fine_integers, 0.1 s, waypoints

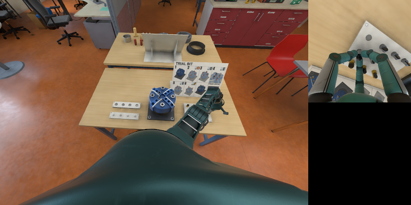R 434 -472 49, 0 0 -100, 13 99 0, 11, tips 0 -15 152, 11 6 152, -12 7 152. Camera 99 -7 783, 52 -5 -85, -9 -100 0
43363,-47244,4887,2076,31346,-36,1103,0,-1485,15246,1101,636,15236,-1203,694,15247

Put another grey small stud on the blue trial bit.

43375,-47155,7673,1943,31320,-13,0,0,-751,14919,179,181,14742,-146,77,14737
